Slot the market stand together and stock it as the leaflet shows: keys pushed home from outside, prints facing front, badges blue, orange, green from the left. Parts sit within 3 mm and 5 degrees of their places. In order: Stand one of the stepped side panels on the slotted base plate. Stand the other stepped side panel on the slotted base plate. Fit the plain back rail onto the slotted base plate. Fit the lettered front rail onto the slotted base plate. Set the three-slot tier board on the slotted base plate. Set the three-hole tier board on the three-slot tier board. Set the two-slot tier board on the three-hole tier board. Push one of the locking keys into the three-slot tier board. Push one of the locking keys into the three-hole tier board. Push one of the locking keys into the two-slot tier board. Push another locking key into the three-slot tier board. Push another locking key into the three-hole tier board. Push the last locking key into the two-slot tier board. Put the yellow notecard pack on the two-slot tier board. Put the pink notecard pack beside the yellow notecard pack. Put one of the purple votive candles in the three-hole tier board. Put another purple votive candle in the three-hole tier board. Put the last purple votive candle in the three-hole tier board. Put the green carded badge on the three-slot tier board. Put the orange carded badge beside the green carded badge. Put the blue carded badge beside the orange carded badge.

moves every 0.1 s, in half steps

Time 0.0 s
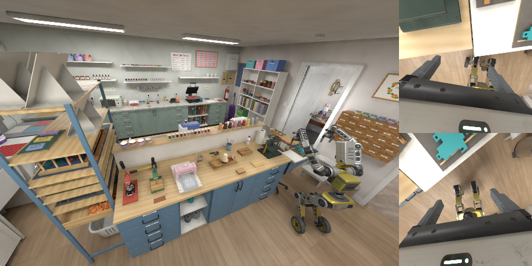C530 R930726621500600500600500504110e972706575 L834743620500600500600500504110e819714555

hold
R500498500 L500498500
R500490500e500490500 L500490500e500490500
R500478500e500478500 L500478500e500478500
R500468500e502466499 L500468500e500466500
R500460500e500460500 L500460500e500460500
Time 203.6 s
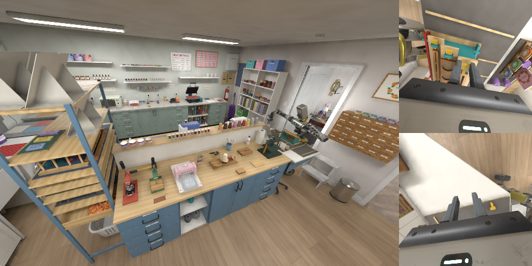C530 R861776858496600504594503534030e914726907 L918754710492598517409500459019e975742670

L496536491
L495522504
hold
hold
hold
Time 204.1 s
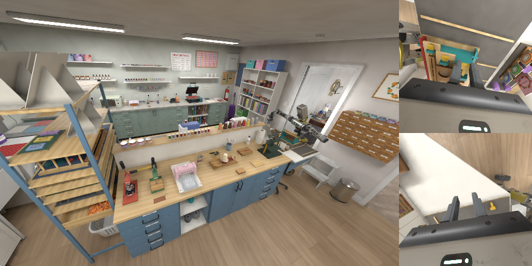C530 R861776858496600504594503534030e914726907 L917760707493598516409500459019e976744670

L498504501501500502500
L496508502503502503500
L497508503
L498504505
L498500505
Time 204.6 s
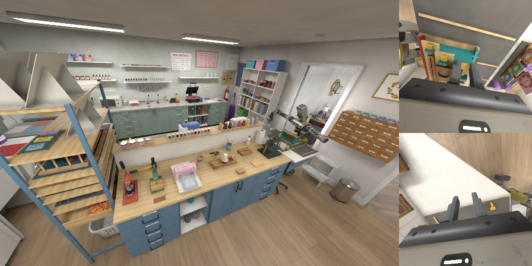C530 R861776858495600504594503534030e914726907 L917761708492598518408500460019e977745670

L499500507
L497500508
L495500509
L496500511
L496500511
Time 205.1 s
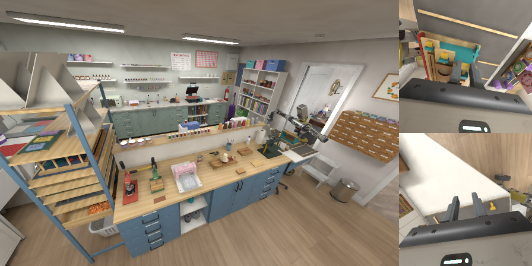C530 R861776858496600504594503534030e914726907 L916761710492598518408500460019e975743670

L497500508
hold
hold
hold
L500500500500500500510
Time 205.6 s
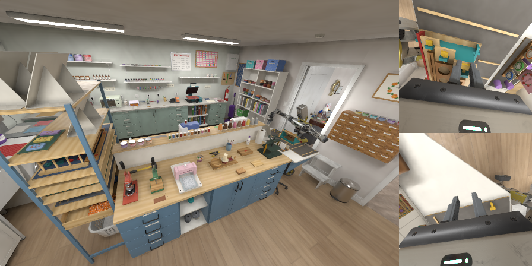C530 R861776858496600504594503534030e914726907 L915761711492598518408500460024e975743670

L500500500500500500508
hold
hold
L503500492497500499500
L509498476
L511498475497498499500
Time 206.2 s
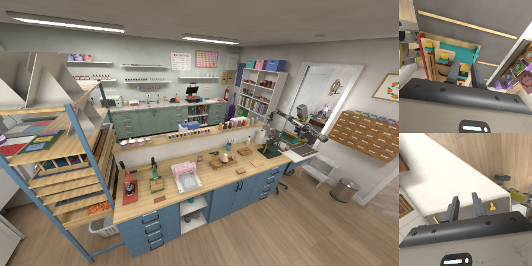C530 R861776858496600504594503534030e914726907 L916761709493598517408500460027e976744670

L507500486
hold
hold
L500500500500500500486
hold
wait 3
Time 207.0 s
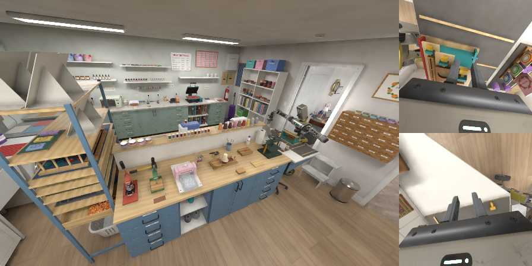C530 R861776858496600504594503534030e914726907 L917761707493598516409500459018e977744670

hold
L499500503
L497500508
L495500513
L492500517
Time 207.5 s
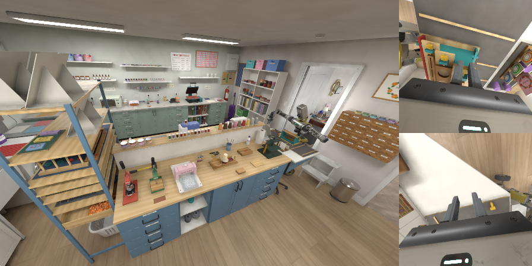C530 R861776858496600504594503534030e914726907 L917761708493598516409500459013e976743670

L493500514
L497500508
hold
L501500497
L503496492
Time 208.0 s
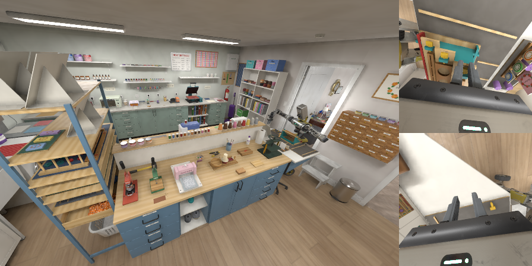C530 R861776858496600504594503534030e914726907 L916761710493598516409500459013e975742670

L504482489
L505466491
L503462492
L503470492
L502484495
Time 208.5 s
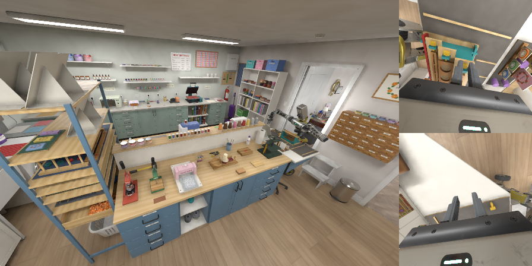C530 R861776858496600504594503534030e914726907 L917754707493598516409500459013e973741670

hold
hold
hold
L499502531496512502500
L496504565494524501517
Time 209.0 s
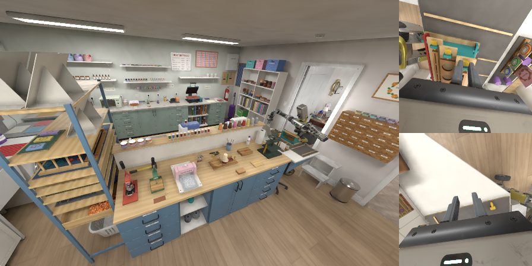C530 R861776858495600504594503534030e914726907 L917753712493599515406498465013e972739670

L495506592492532501500e459452507
L493508608491538504500e447436515
L495510616491542504500e436424524
L494512621493544503500e424422536
L494516621491544504500e417420550
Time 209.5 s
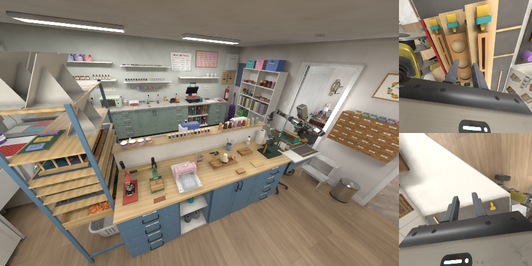C530 R861776858495600504594503534030e914726907 L915756739495599508400495498030e956721676

L494520621491542504500e410424564
L492522620493542503500e406432579
L492526620493544503500e405440592
L492528620493544505500e409450606
L492528620492544506500e416462616
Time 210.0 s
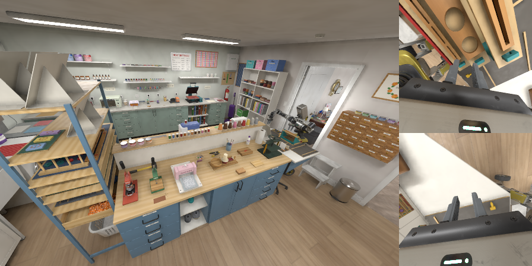C530 R861776858495600504594503534030e914726907 L913763774493600501409493542030e931703699

L491530618491544504500e423476624
L491532618493544503500e434488628
L491536618493544503500
L493538617492544506500
L490542616492544506500
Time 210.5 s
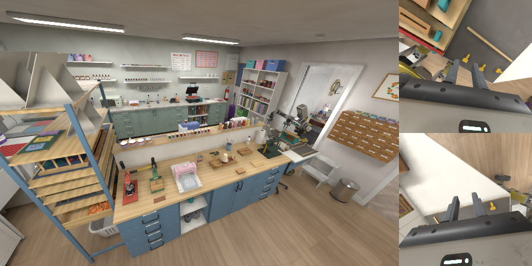C530 R861776858495600504594503534030e914726907 L911773805489599495434496575030e913701735

L489544614493542503500
L491546607493540503500e488530617
L490546596493536505500
L490546561497524503500
L491542524501510502500
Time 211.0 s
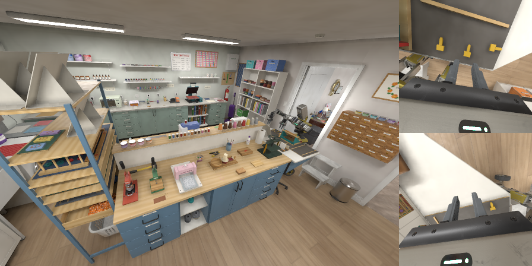C530 R861776858495600504594503534030e914726907 L910784828485598492458501591030e910709763

L493526503
hold
hold
L497500499
hold
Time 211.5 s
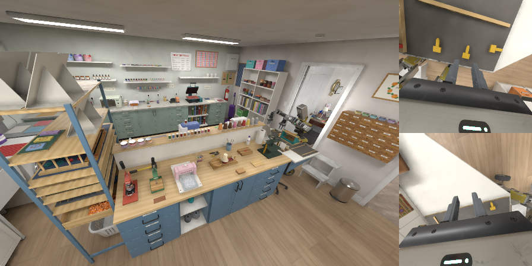C530 R861776858496600504594503534030e914726907 L909788828484598493459500591030e909711764

hold
L497514499
L495530498
L492538497
L493536499
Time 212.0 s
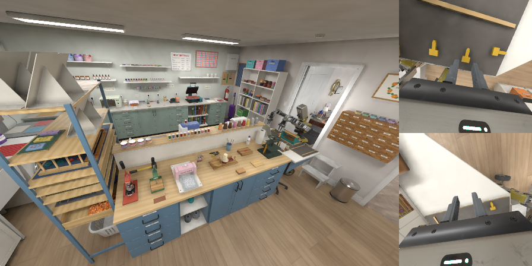C530 R861776858496600504594503534030e914726907 L907794827484598493459500591030e908713764

L495532498
L495528498
L497518499
L500508500
hold
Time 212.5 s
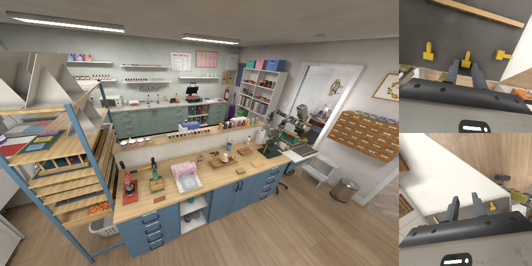C530 R861776858496600504594503534030e914726907 L907799827484598493459500591030e907716765

hold
L500500500500500500470
hold
hold
hold
L500496500
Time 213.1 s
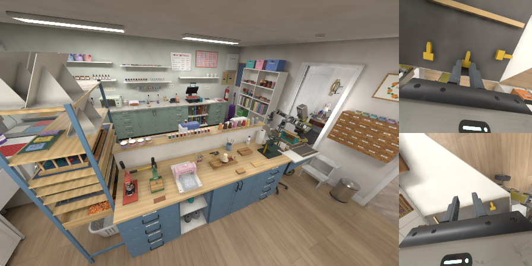C530 R861776858496600504594503534030e914726907 L907799827484598493459500591019e907716765

L500484500
L500474500
L500472500
L500476500
L499486498
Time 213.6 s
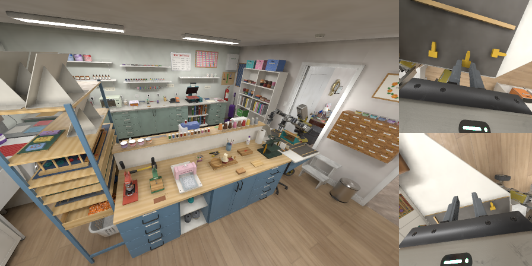C530 R861776858496600504594503534030e914726907 L907793827484598493459500591019e908714764

hold
L500500500
hold
L501500497498498501500
L502494484500480500500
L503486468500460500500
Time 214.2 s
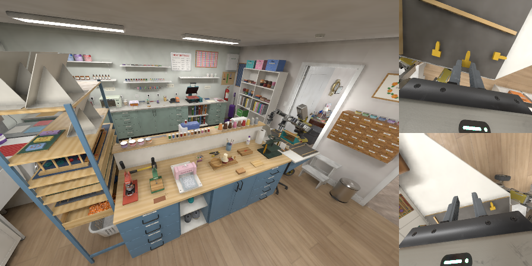C530 R861776858496600504594503534030e914726907 L907792825485598491450500586019e908713763

L506482458500446500500e509472476
L507482456500442500500
L506480454500440500500
L505480452499440498500
L506480454499440498500
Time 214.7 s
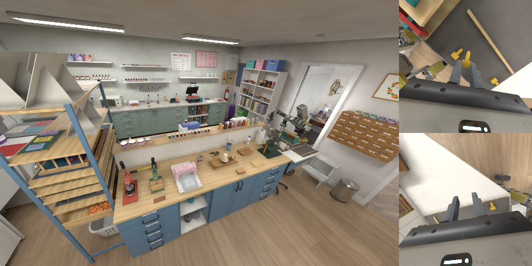C530 R861776858496600504594503534030e914726907 L908787812492598485412500547019e910706755

L507482456500442500500
L508482455500442500500
L508480455500440500500e517472464
L507480456498440501500e520472465
L507482456498440501500e518476461
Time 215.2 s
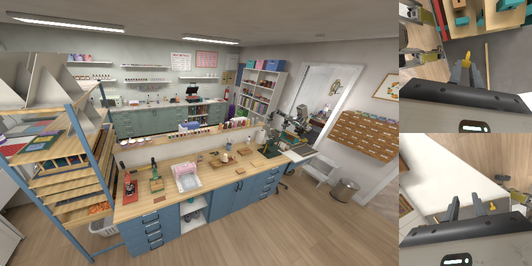C530 R861776858495600504594503534030e914726907 L910782801500598483400500498019e914699744

L507484456499442498500e518480457
L507488457499446498500
L509506465500464500500
L508522474500484500500
L505518487
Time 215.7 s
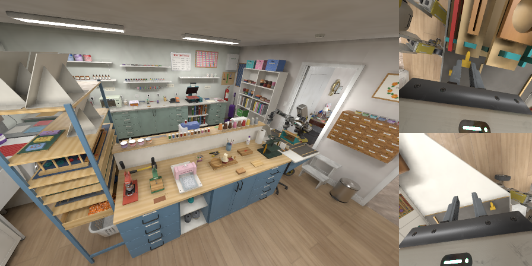C530 R861776858496600504594503534030e914726907 L913782791507598484409500459019e917696735

hold
L500502500
hold
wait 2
L502504499
L501508497497500499500
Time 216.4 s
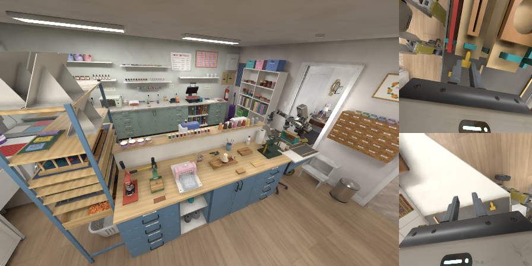C530 R861776858495600504594503534030e914726907 L913783790507598484408500460019e917697735

L503508497
L503504497
L502500495
L503500492
L502500490
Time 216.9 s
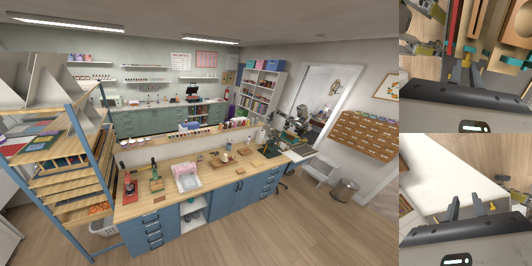C530 R861776858496600504594503534030e914726907 L913784789508598483408500460019e917697735

L504500489
L506498489
L506498489
hold
L501500497
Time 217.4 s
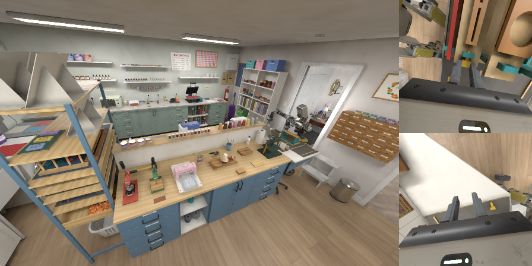C530 R861776858496600504594503534030e914726907 L915784787508598483408500460019e917696732

hold
hold
L500500500500500500510
L500500500500500500508
hold
hold
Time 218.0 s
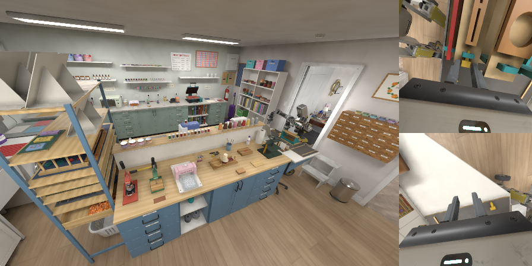C530 R861776858496600504594503534030e914726907 L915784786508598483408500460027e917696732

L495500509
L489500525503500501500
L490500526
L495500513
L499498503501500502486
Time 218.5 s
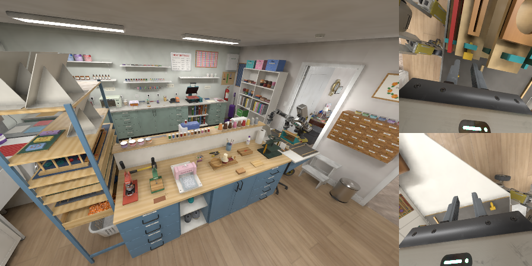C530 R861776858496600504594503534030e914726907 L913784790507598484408500460027e916697735

hold
L500500500
hold
L502500495
L504500489
L506500484
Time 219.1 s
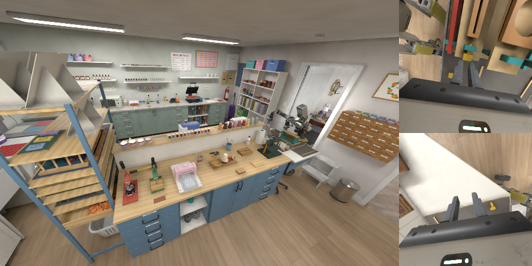C530 R861776858496600504594503534030e914726907 L913784789507599484409500460013e917697734

L508500483
L506498489
L502500495
L500500500
L497500503
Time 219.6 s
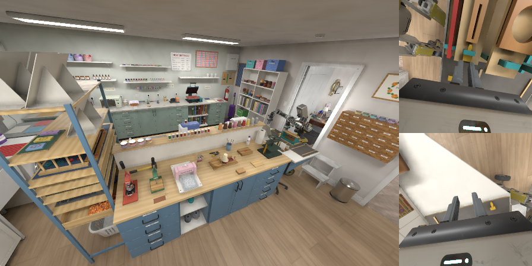C530 R861776858496600504594503534030e914726907 L914784787506599484409500460013e918696732

L495488509
L495464513500502500500
L497458517500510500500e511484506
L499472518500526500500
L503490521500542500517
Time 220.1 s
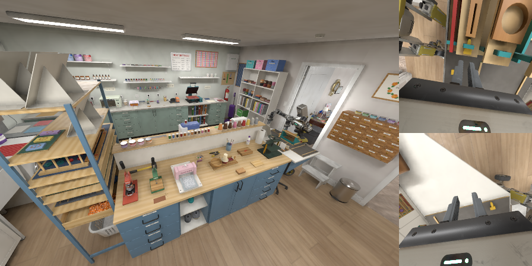C530 R861776858495600504594503534030e914726907 L913777791505599484405499469013e919694734

L504502524500552500500
L507508525500558500500
L507510525500562500500
L506510528500562500500e489510525
L506508528500560500500
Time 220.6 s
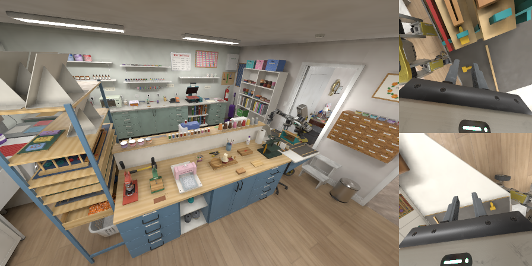C530 R861776858496600504594503534030e914726907 L915778798496598483403499523030e915698740

L506508528500560500500
L505508526500560500500
L506508528500560500500
L506510528500560500500
L506510528500562500500e492512517
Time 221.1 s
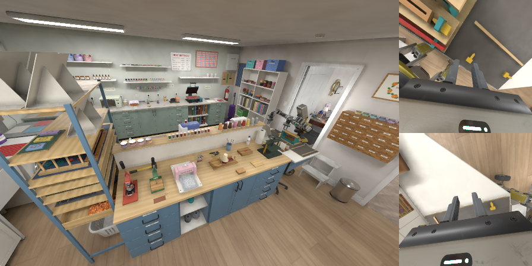C530 R861776858496600504594503534030e914726907 L916780805487598488431500572030e912702745

L506512528500562500500
L505522522500548500500
L500536509500524500500
L496532502500508500500
L498516501
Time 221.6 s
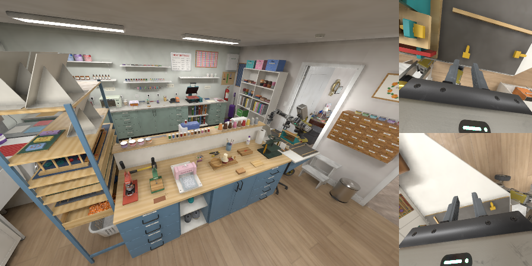C530 R861776858496600504594503534030e914726907 L917787810484598493460500592030e909706749

hold
hold
L497514497
L492530497
L492538497
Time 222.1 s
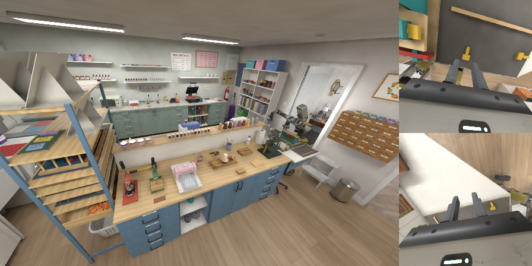C530 R861776858495600504594503534030e914726907 L916791809484598493460500591030e908708749

L495536498
L495534498
L497528499
L497516499
L497508499
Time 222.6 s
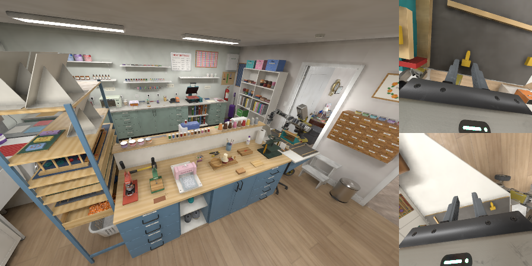C530 R861776858496600504594503534030e914726907 L915799809484598493460500591030e906712751

hold
L500500500
L500498500502500499470
hold
L500500500
